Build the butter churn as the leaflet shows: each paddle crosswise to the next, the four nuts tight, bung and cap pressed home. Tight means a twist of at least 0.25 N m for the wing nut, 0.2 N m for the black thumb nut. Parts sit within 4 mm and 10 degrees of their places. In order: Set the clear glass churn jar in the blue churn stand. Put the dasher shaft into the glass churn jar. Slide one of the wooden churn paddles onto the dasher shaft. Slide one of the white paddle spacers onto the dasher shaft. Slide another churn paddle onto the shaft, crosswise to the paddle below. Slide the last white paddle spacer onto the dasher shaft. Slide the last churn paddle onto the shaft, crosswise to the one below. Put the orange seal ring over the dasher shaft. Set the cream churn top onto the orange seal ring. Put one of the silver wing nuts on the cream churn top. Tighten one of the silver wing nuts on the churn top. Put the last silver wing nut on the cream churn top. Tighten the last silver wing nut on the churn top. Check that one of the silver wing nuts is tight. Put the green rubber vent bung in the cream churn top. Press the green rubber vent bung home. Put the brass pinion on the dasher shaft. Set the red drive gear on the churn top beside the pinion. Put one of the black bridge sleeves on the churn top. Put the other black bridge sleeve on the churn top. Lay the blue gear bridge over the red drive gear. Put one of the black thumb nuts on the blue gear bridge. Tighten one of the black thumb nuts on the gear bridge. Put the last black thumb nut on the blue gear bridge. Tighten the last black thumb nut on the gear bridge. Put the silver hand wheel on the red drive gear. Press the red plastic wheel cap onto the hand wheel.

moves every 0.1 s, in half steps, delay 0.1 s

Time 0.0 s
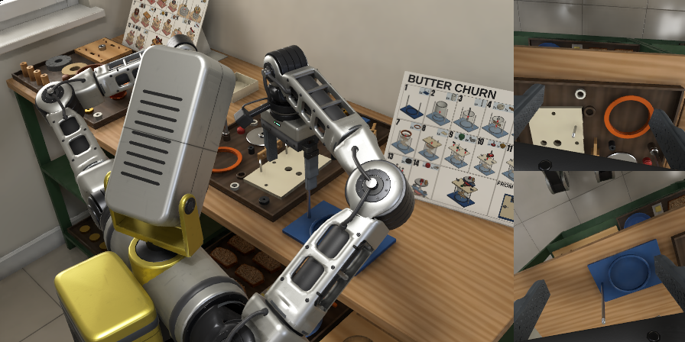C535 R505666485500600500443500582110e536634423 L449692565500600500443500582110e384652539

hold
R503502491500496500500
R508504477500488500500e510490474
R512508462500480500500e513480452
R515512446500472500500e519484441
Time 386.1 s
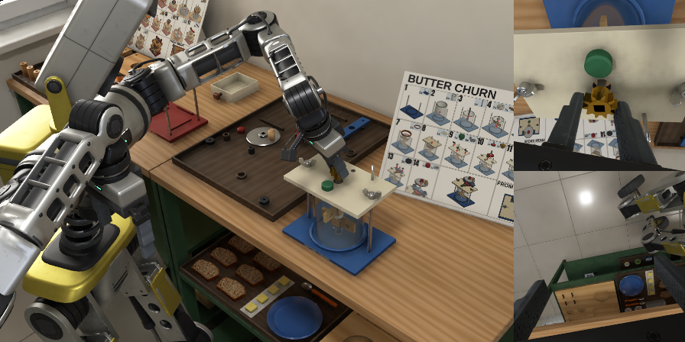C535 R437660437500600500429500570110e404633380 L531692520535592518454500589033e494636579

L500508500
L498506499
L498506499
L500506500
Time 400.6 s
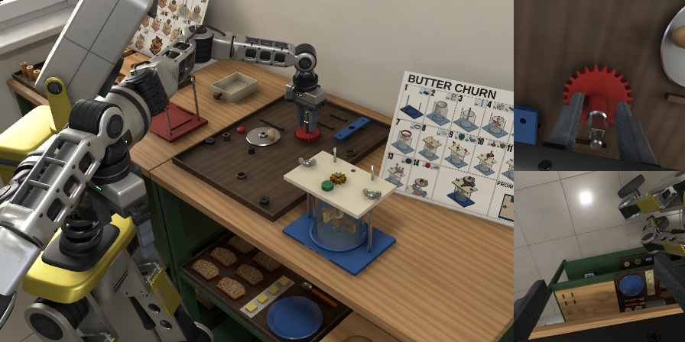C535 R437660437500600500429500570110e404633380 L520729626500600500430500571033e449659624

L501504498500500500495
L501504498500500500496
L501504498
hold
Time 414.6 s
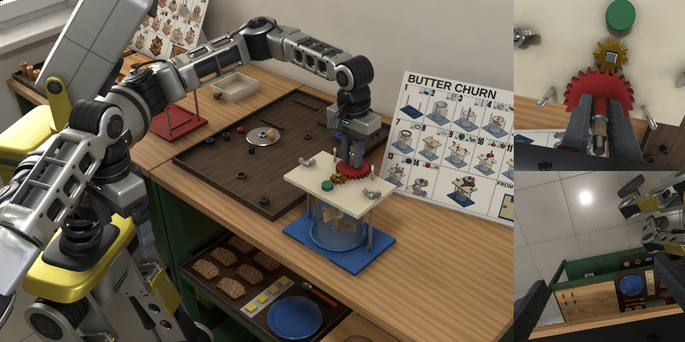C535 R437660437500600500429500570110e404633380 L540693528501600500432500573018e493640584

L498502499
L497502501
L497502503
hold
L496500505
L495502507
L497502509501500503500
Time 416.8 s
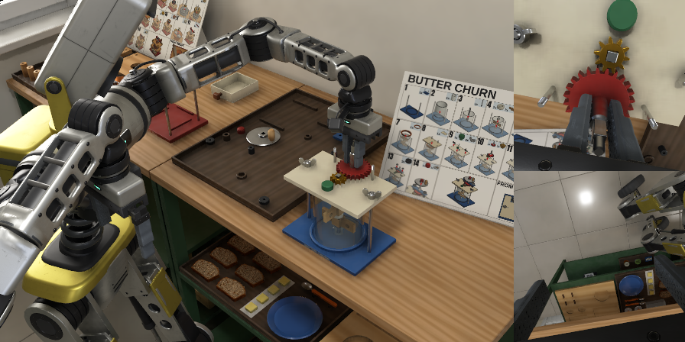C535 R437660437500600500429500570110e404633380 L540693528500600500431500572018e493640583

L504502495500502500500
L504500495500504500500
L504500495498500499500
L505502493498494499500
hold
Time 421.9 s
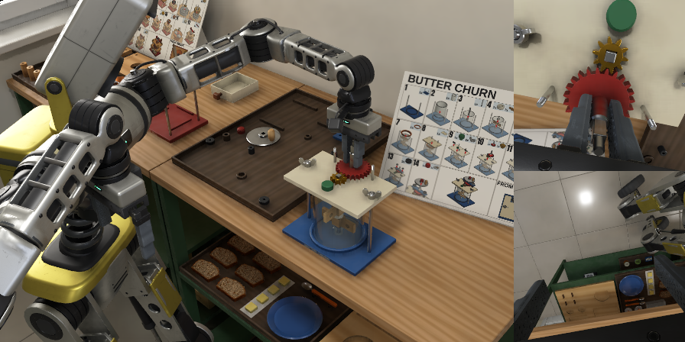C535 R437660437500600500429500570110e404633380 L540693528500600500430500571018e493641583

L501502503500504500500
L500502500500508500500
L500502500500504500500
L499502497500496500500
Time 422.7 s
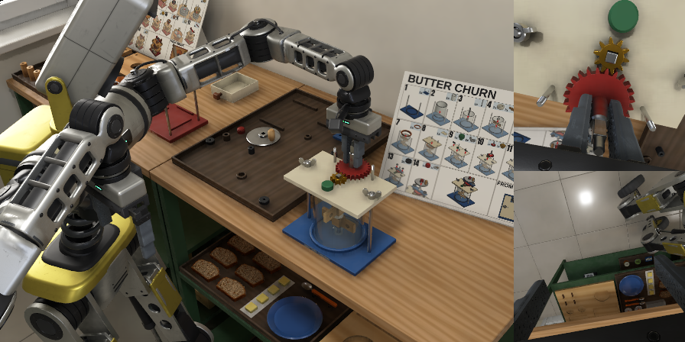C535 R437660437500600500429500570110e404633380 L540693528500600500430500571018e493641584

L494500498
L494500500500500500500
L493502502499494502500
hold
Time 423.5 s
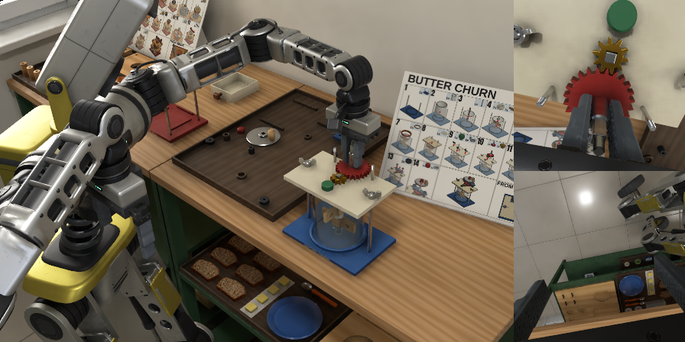C535 R437660437500600500429500570110e404633380 L540693528501600500430501572018e493641584

L499500497499504497500
L496498499501506498500
L496494501500502500500
L496496501500496500500
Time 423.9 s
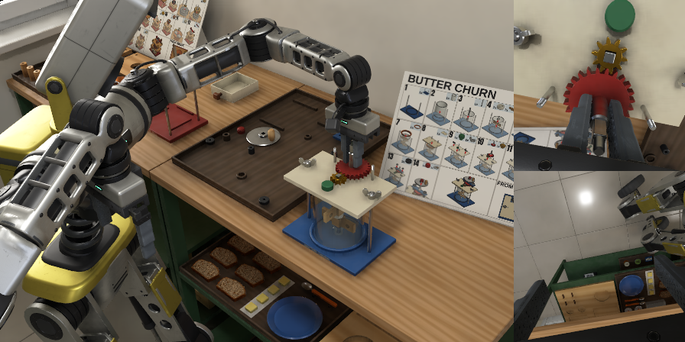C535 R437660437500600500429500570110e404633380 L540693528503600500432502573018e493641585

L497498501500492500500
hold
L497500501
L497502503499502502500
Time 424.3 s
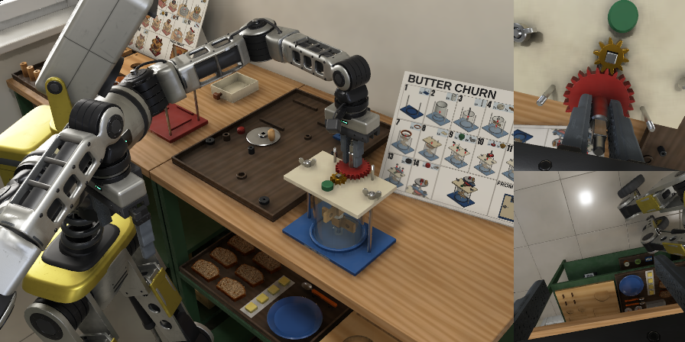C535 R437660437500600500429500570110e404633380 L540693528503600500429502571018e493641585

L497502503499508502500
L498502506
hold
L500502506502494501500
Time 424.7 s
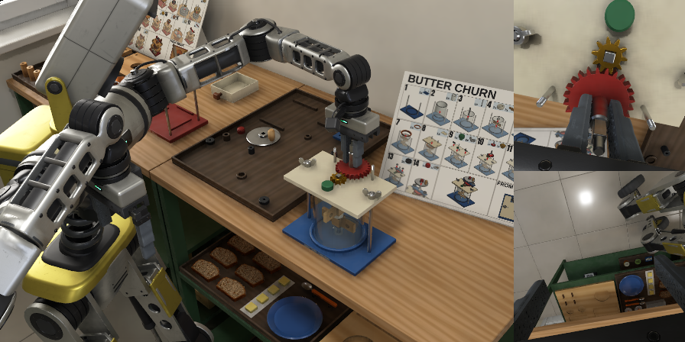C535 R437660437500600500429500570110e404633380 L540693528503600499432503573018e493642585

L502502505502492501500
L502502507502498501500
L502502505502506501500
L501502503503506499500
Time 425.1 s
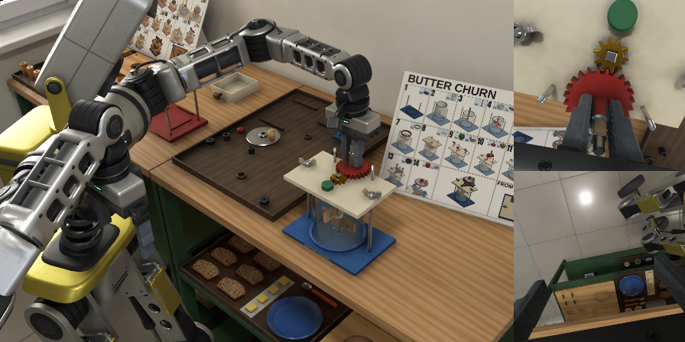C535 R437660437500600500429500570110e404633380 L540693528502600499431502572018e493642585

L503502503
L503502503501496498500
L501502503501492498500
L503502503501496498500
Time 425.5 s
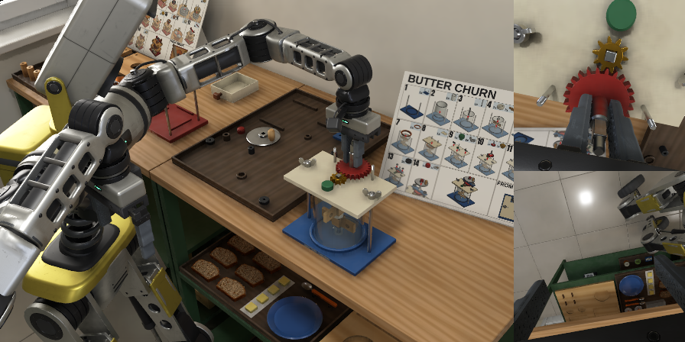C535 R437660437500600500429500570110e404633380 L540693528502600499430502571018e493642584

L504502501501504498500
L502502501501508498500
L502500501501504498500
L504500501501498498500
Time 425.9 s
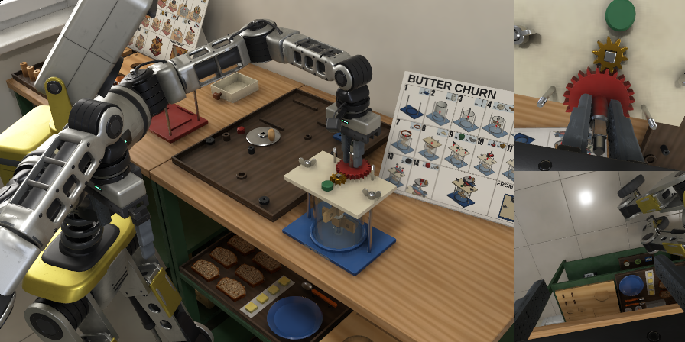C535 R437660437500600500429500570110e404633380 L540693528502600500432501573018e493642584

L504502501501494498500
hold
hold
L500498500500500500500
hold
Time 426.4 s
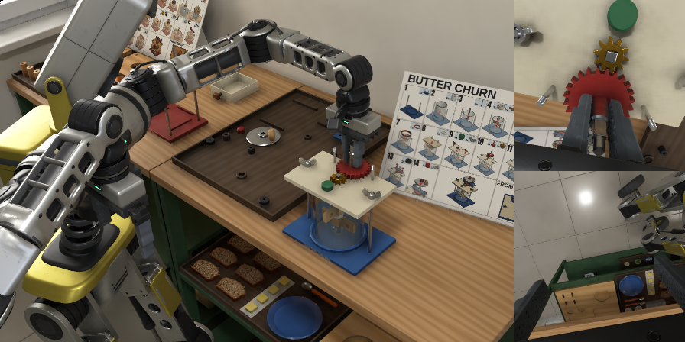C535 R437660437500600500429500570110e404633380 L540693528501600500430501572018e493642584

hold
hold
L502500501500500500520
hold
hold
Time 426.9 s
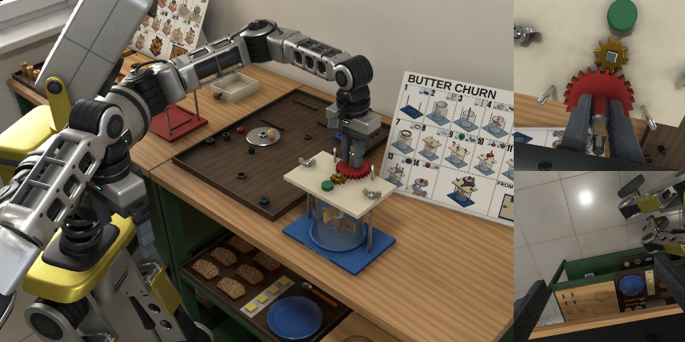C535 R437660437500600500429500570110e404633380 L540693529501600500430501572038e493642584

hold
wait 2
L503484503499502497500
L509466510
L521460525
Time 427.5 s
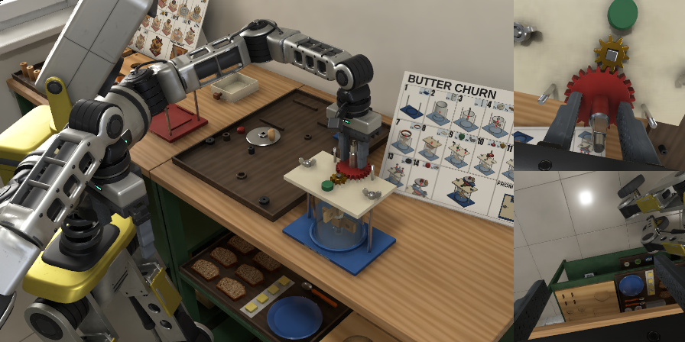C535 R437660437500600500429500570110e404633380 L541691529502600499431502572038e493641584

L528464540
L528482557502506501500
L524502568502514501500
L509518574500522500500
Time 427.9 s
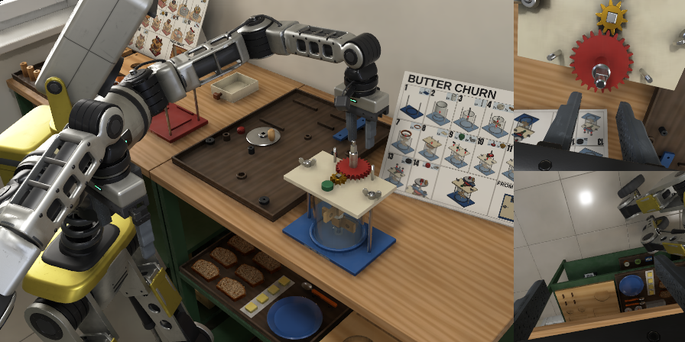C535 R437660437500600500429500570110e404633380 L546685539502600500433502575038e491641587

L494526574500530500500
L485530576502534501500e469514550
L485532576502534501500
L486532574499532502500
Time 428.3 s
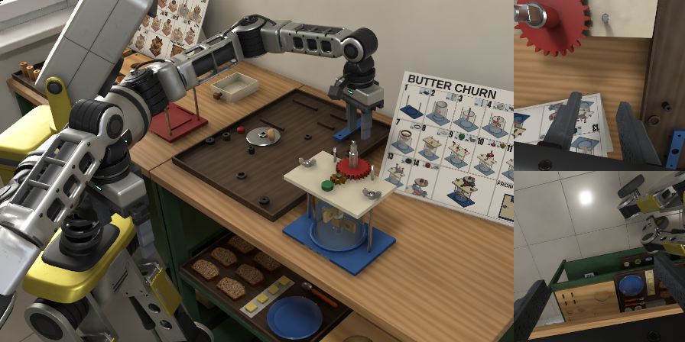C535 R437660437500600500429500570110e404634380 L545691556502600500452501588038e485645599

L485532576499532502500
L484536573502534501500
L483540570502532501500
L483544570502530501500
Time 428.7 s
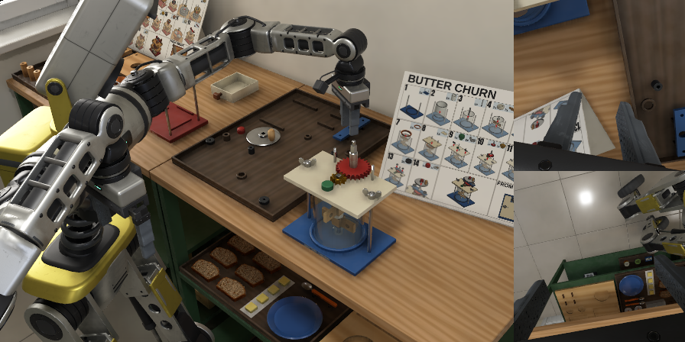C535 R437660437500600500429500570110e404634380 L542699572501600499476501597038e477649608

L485550571500528500500
L485552571500526500500
L487554570500526500500
L490554562500528500500e477506515
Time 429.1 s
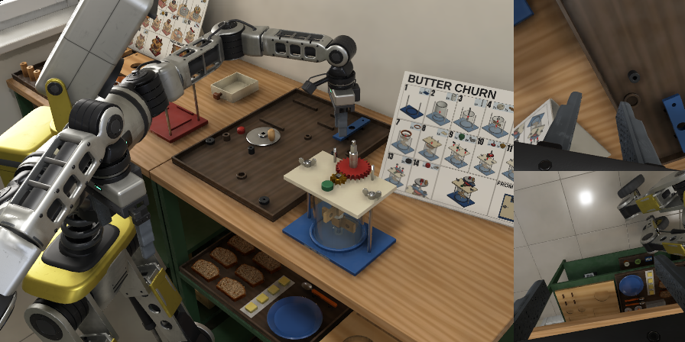C535 R437660437500600500429500570110e404634380 L539710588500600499497501600038e470654614

L492552550500526500500
L496550535
L496550522502504501500
L498548510
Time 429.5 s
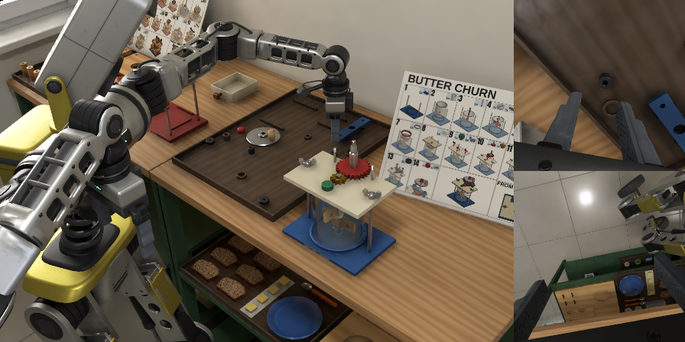C535 R437660437500600500429500570110e404633380 L537722598500600499512501599038e468655615

L499546504
L499536502
L501524498
hold
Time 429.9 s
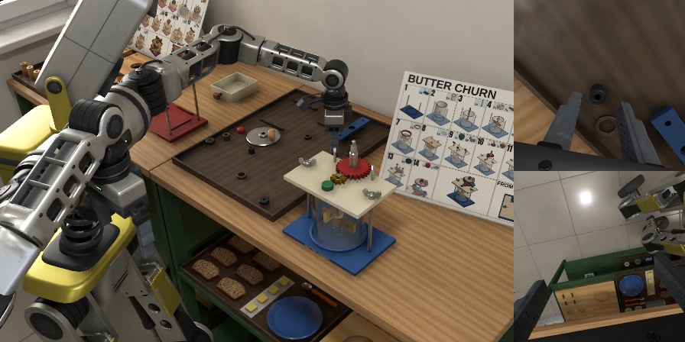C535 R437660437500600500429500570110e404633380 L537731599500600500512500599038e469656614

L501502498
L500500500
hold
L500500500500500500503
L500504500
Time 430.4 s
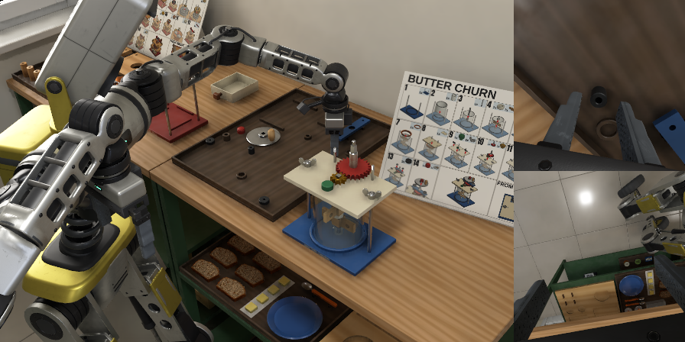C535 R437660437500600500429500570110e404633380 L537732599500600500512500599041e469656614

L501506498500500500492
L499508497
L496508499
L496508501
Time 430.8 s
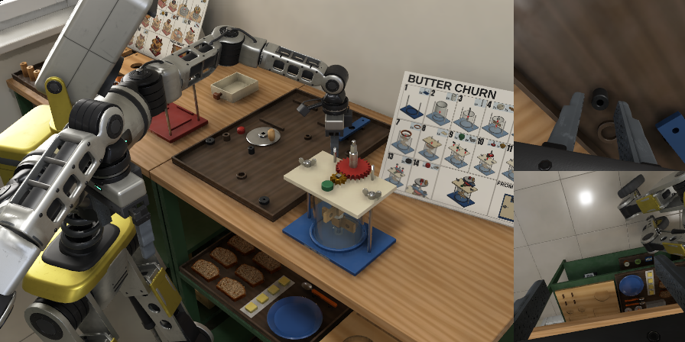C535 R437660437500600500429500570110e404633380 L537733599500600500512500599033e470657614

L497508501
L500508500
L503508499500500500496
L502508501
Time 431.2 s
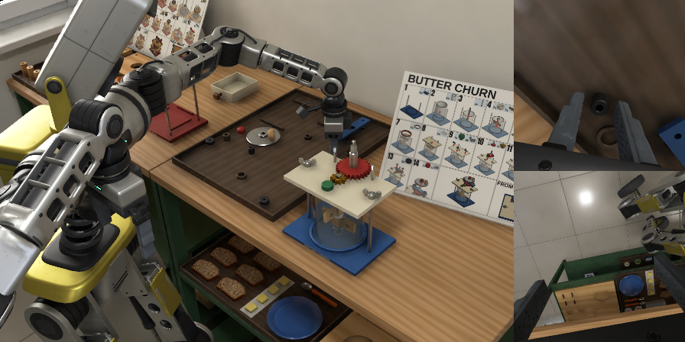C535 R437660437500600500429500570110e404633380 L537735599500600500512500599033e470657614

L502508501
L500508500500500500505
L500508500
hold
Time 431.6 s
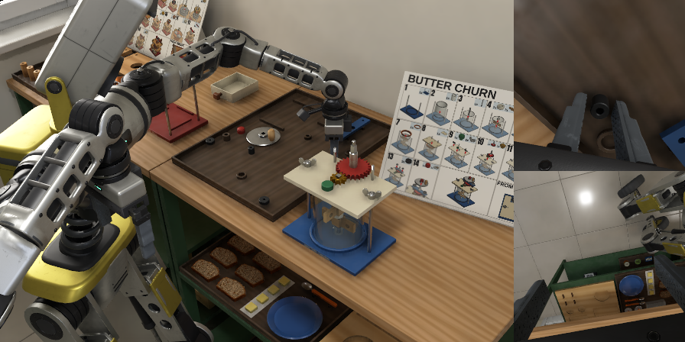C535 R437660437500600500429500570110e404633380 L537737599500600500512500599028e470658613

hold
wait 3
L500500500500500500495
hold
L500500500500500500495
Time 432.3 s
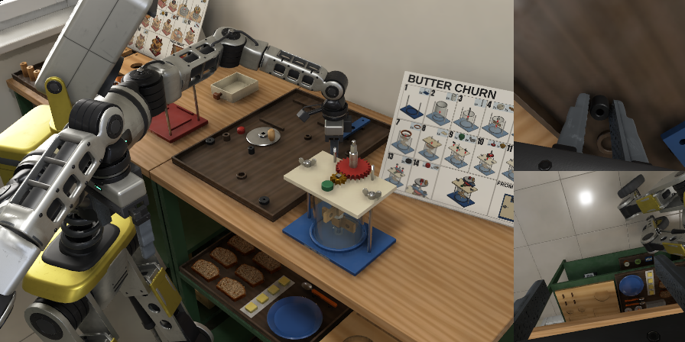C535 R437660437500600500429500570110e404633380 L537737599500600500512500599023e470658613

hold
L500500500500500500495
hold
L500500500500500500495
L500500500500500500504
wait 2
L500480500
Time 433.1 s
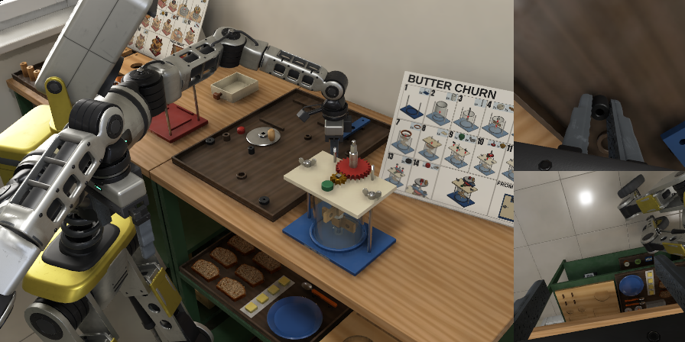C535 R437660437500600500429500570110e404633380 L537737599500600500512500599017e470658613

L501460498
L500440494
L499428485
L503428474500504500500
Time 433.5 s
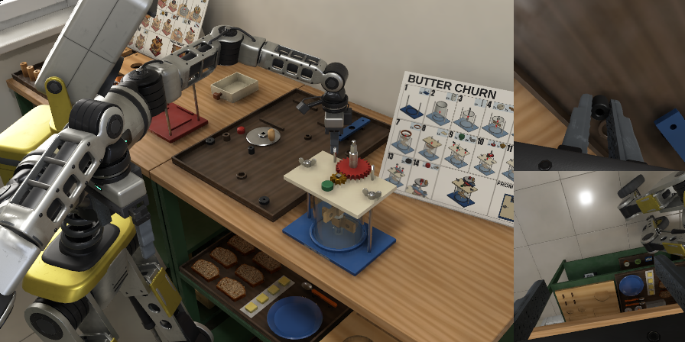C535 R437660437500600500429500570110e404633380 L537727598500600500512500599017e468656615

L507436464500510500500
L512446449500514500500
L516450438500516500500e527482478
L518450434500518500500
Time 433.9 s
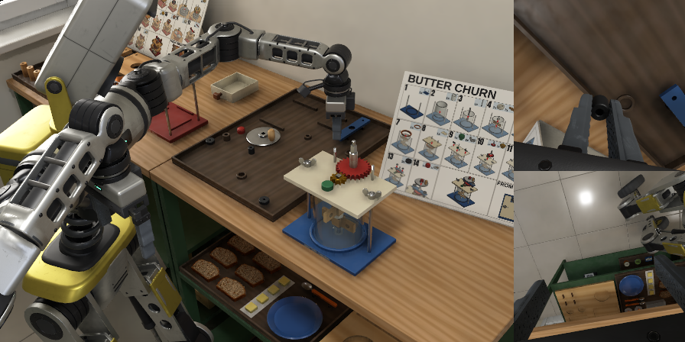C535 R437660437500600500429500570110e404633380 L539713588501600500520500598017e472653613

L520450435500518500500
L520452435500516500500
L520450433500516500500
L520450435500518500500
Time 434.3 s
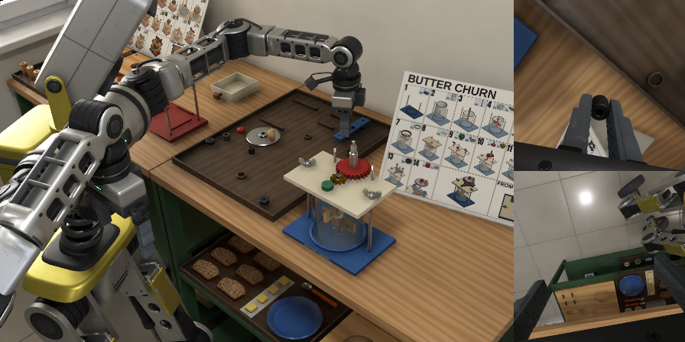C535 R437660437500600500429500570110e404633380 L543702574501600500533500594017e479649605

L519454437500518500500e534474459
L520456433500516500500
L520456433500516500500
L522462429500522500500
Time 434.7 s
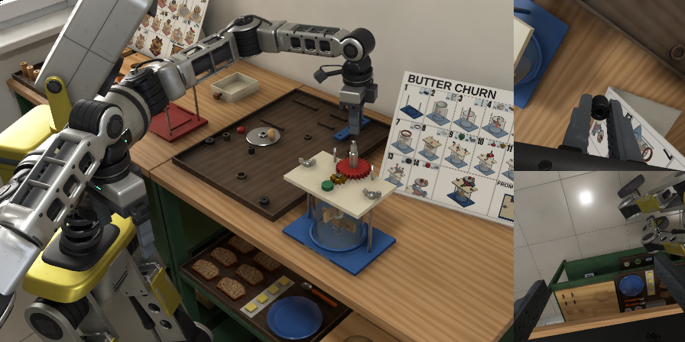C535 R437660437500600500429500570110e404633380 L547691559500600500545500589017e487644595

L522470427500526500500
L523474425500526500500
L523476425498526499500
L518480426500526500500e521482435
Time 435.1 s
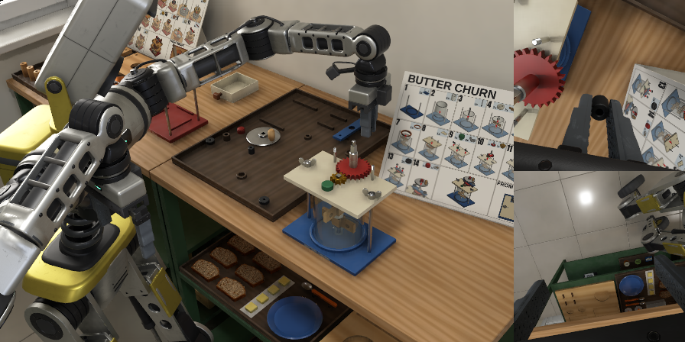C535 R437660437500600500429500570110e404633380 L552684542500600500561500579017e494641581

L511484428501524498500
L501490434501516498500
L488496445
L482498455
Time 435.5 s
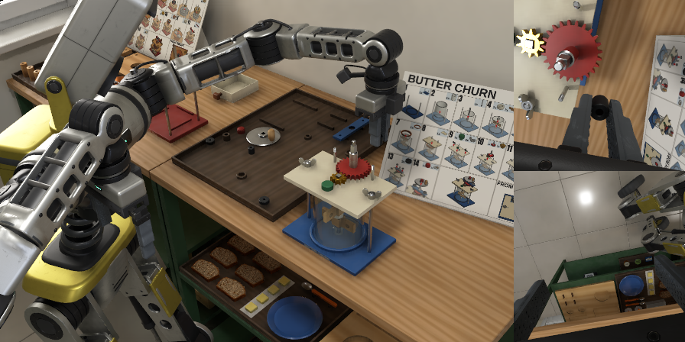C535 R437660437500600500429500570110e404633380 L553682527500600500572499569017e497638570

L480500463
L482506472
L490512481
L497516490
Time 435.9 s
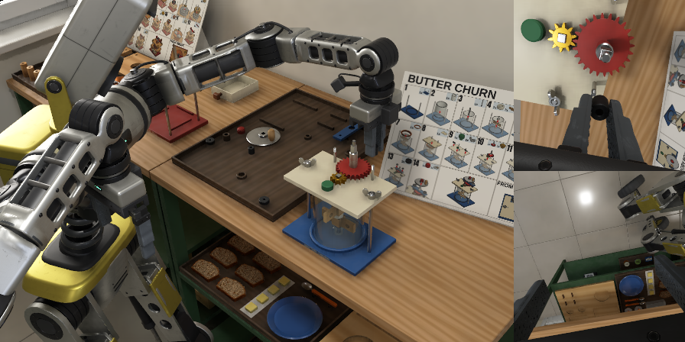C535 R437660437500600500429500570110e404633380 L549682520501600500572499569017e498639569

L499516496
L501514498
L500510500
hold
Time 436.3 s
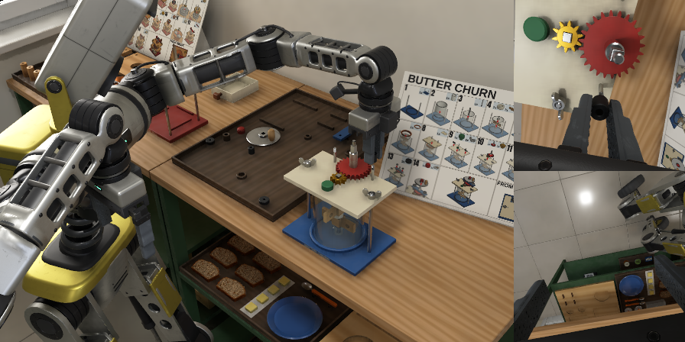C535 R437660437500600500429500570110e404633380 L549685519500600500572500569017e498640569

hold
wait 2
L501502503
L501504503
L502504501
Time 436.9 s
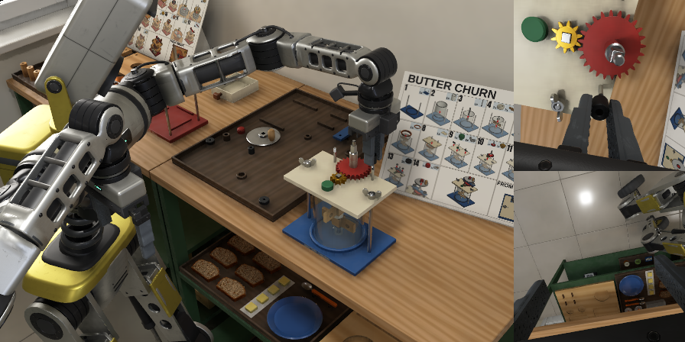C535 R437660437500600500429500570110e404633380 L549686519501600500572500569017e498640569

L502504501
L500504500
L500504500
L500504500
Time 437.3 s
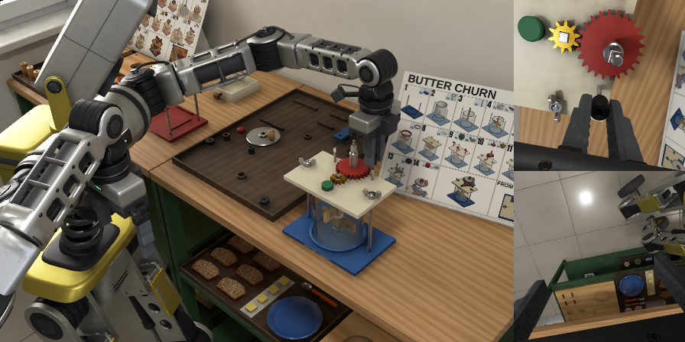C535 R437660437500600500429500570110e404633380 L549687519501600500572500569017e498641569

L500504500
L500504500
L500506500
L500506500
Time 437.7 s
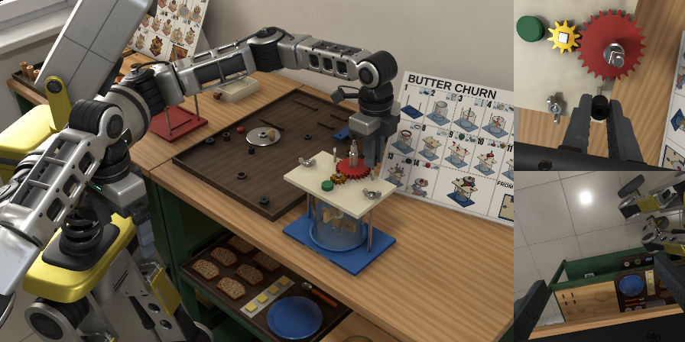C535 R437660437500600500429500570110e404633380 L550688519501600500572500569017e498641569

L502506501
L503506499
L501506498
L500506500
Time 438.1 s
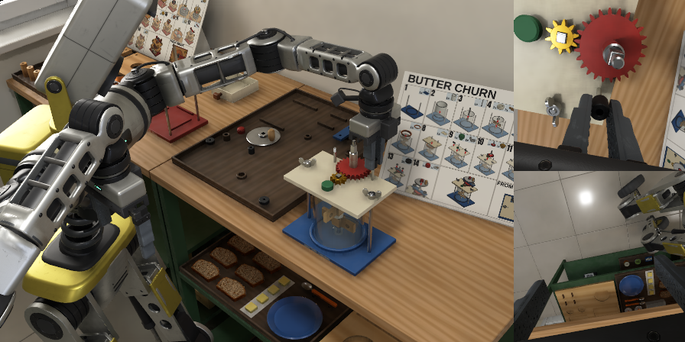C535 R437660437500600500429500570110e404633380 L550689519500600500572500569017e498642569

L499508502e499496504
L499512502
L500512500
L500498500
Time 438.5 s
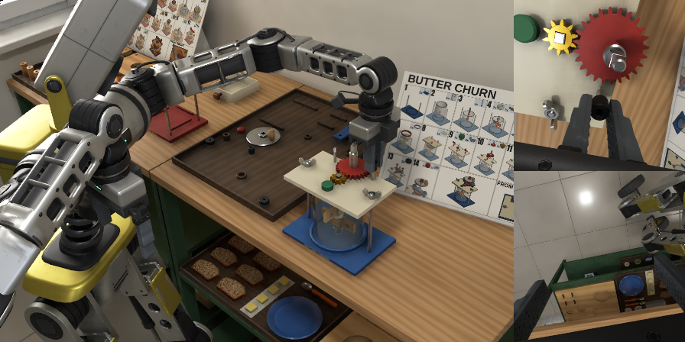C535 R437660437500600500429500570110e404633379 L550691519501600500572500569017e498642570

hold
hold
hold
L500502500
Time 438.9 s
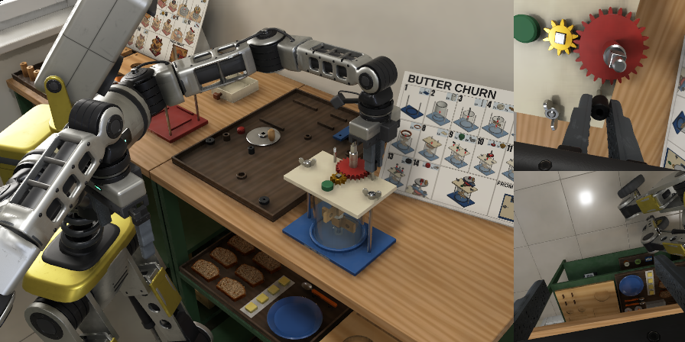C535 R437660437500600500429500570110e404633379 L550690519501600500572500569017e498642569

hold
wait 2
L501500498
hold
L501502498
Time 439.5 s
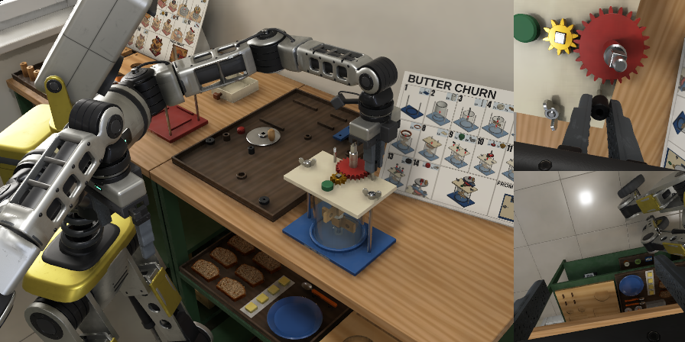C535 R437660437500600500429500570110e404633379 L550691519501600500572500569017e498642569

L501504498
L500504500
hold
L500504500
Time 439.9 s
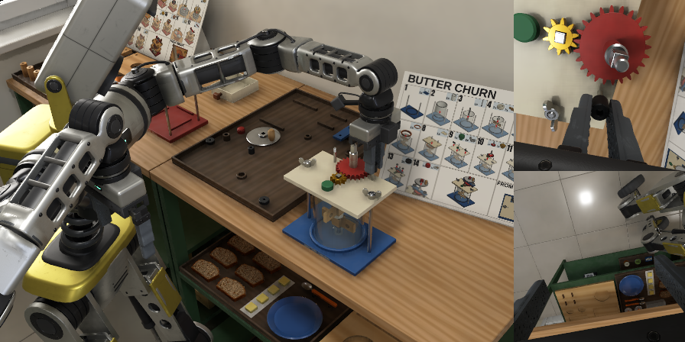C535 R437660437500600500429500570110e404633379 L550691519501600500572500569017e498642569

L500508500
L501512503
L501512503
L500512500
